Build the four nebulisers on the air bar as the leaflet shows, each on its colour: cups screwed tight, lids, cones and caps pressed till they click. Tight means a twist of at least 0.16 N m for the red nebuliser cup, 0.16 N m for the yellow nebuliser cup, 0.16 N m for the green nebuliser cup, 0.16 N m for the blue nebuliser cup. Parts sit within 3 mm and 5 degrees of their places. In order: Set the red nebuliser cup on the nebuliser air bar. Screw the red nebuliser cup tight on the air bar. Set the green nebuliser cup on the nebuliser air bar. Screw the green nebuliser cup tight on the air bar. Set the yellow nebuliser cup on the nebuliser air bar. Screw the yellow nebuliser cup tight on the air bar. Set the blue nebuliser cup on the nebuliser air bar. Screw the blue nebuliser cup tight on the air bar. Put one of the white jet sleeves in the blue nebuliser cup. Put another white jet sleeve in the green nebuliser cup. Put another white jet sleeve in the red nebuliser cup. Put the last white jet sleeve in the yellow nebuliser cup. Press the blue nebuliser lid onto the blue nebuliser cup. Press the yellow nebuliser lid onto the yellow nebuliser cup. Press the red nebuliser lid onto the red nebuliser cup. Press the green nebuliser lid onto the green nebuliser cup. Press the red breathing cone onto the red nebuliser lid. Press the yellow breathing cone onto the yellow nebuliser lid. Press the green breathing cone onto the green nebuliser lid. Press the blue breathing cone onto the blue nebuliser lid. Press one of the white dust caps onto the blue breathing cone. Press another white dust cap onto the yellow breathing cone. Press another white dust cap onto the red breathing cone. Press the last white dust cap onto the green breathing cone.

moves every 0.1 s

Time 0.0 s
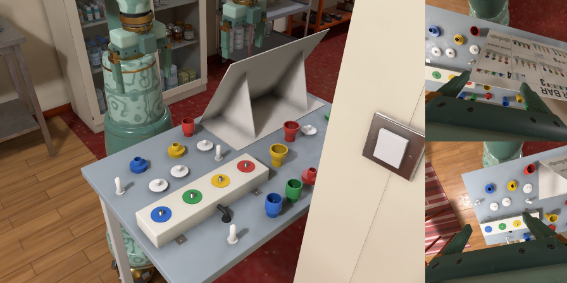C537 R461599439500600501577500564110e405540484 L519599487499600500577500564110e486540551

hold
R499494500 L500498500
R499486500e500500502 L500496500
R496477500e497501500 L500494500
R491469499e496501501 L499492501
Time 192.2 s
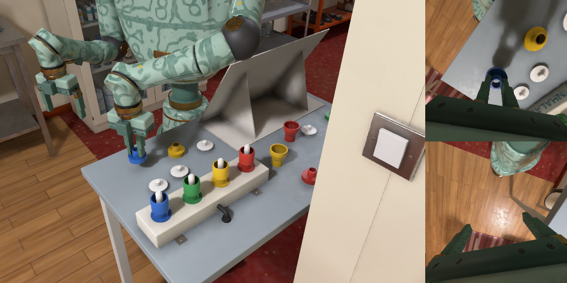C537 R387651490500600500594500466110e414622551 L447655446501600499593499463023e515574445

hold
L501491497
L503482492
L508477482
L513476472
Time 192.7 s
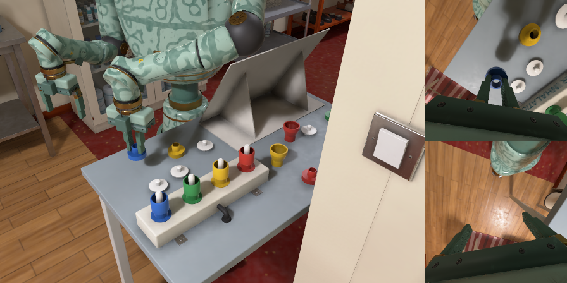C537 R387651490500600500594500466110e414622551 L449648442501600499593499463023e518570443

L515475462
L517475456
L519476455
L519476454
L519476454
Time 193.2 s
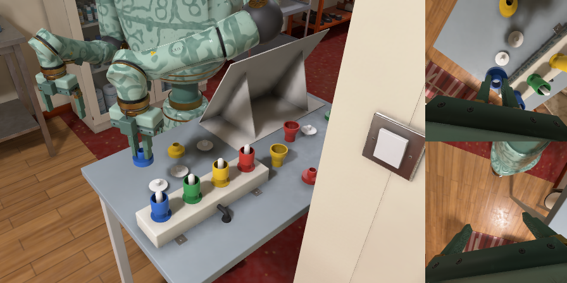C537 R387651490500600500594500466110e414622551 L458635419501600499593499463023e526562440

L519477455
L518478456
L517480459
L514485465
L512492472
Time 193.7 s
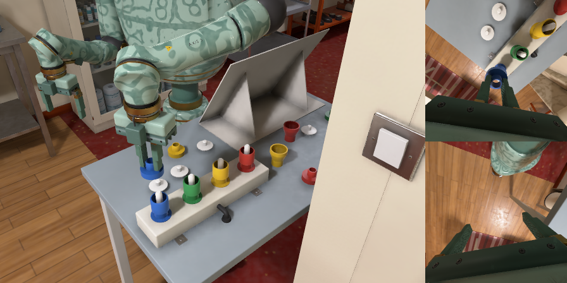C537 R387651490500600500594500466110e414622551 L468624397501600500593499463023e526557439

L507501484
L502509495
L500509500
L500505500
L500502500
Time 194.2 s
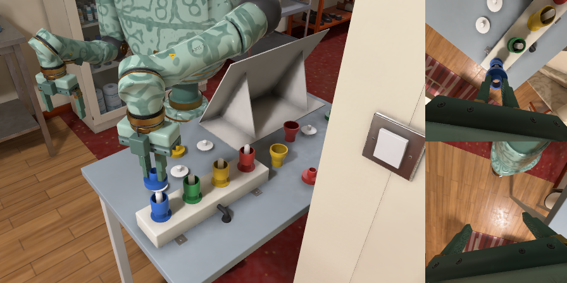C537 R387651490500600500594500466110e414622551 L470627392501600500593499463023e524559439

L500501501
L500501501
hold
hold
hold
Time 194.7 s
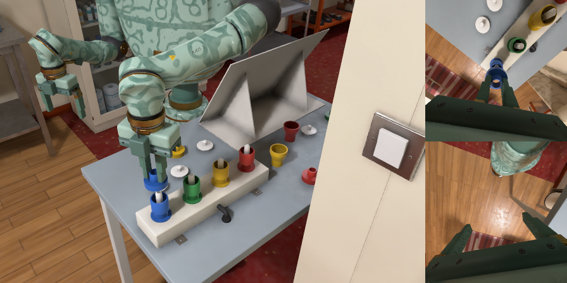C537 R387651490500600500594500466110e414622551 L470627392501600499593499463023e524559439

L501506501
L501512502
L501515502
L500514501
L500513500
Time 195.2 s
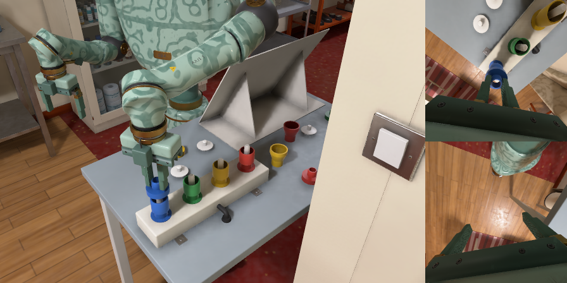C537 R387651490500600500594500466110e414622551 L470634393501600500593499463023e523562440

L500511500
L500510500
L500510501
L501509501
L500509500
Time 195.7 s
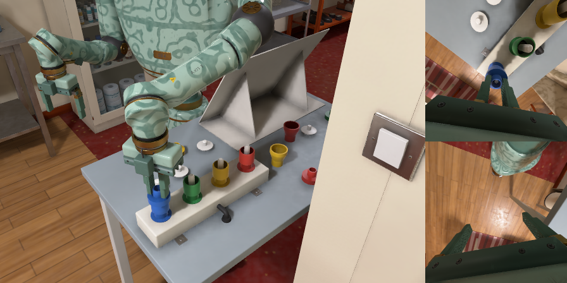C537 R387651490500600500594500466110e414622551 L470640393501600500593499463023e521566441

L500507500
L500504500
L501505500
L501506500
L501507500
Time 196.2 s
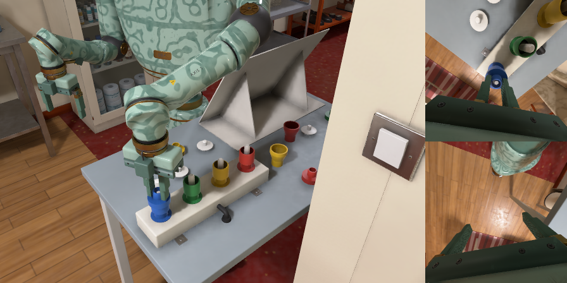C537 R387651490500600500594500466110e414622551 L470641393501600500593499463023e520567442

L500508501
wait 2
L500506500
L500503500
L500500500
L500498500
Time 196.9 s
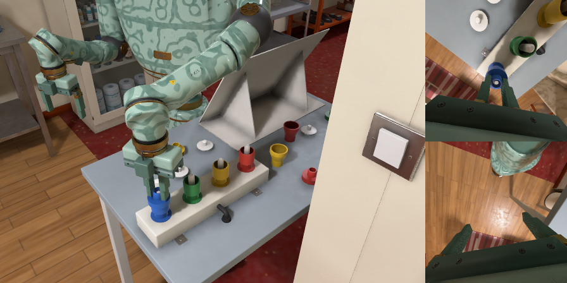C537 R387651490500600500594500466110e414622551 L470641393501600500593499463023e520567442

hold
hold
L500498500500500500518
hold
hold
hold
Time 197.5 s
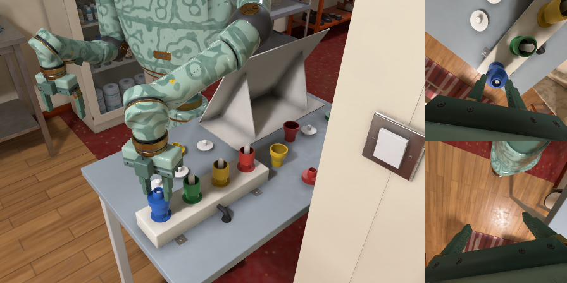C537 R387651490500600500594500466110e414622551 L470640393501600500593499463041e520566442

L500495501
L500486501
L500480509e514486496
L500479524
L502485538
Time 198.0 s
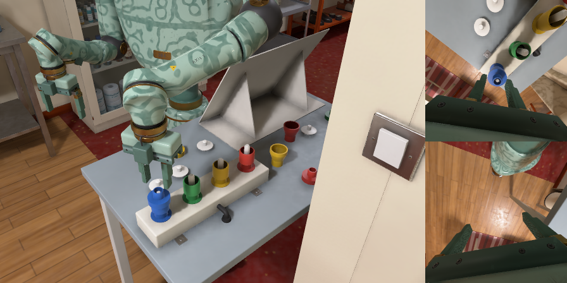C537 R387651490500600500594500466110e414622551 L470633397501600499593499463041e527561440

L503494549
L503501555
L502503557
L502503557
L502503557
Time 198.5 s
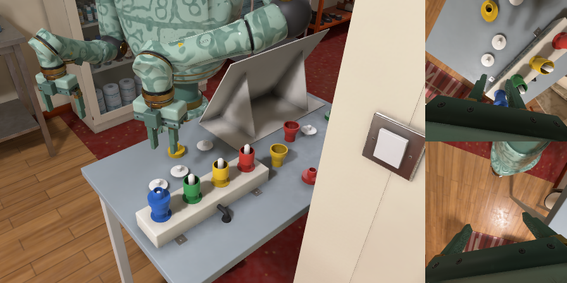C537 R387651490500600500594500466110e414622551 L471633425501600498593498463041e540560441

L502504556
L502504556
L503506555
L503509552
L502514542
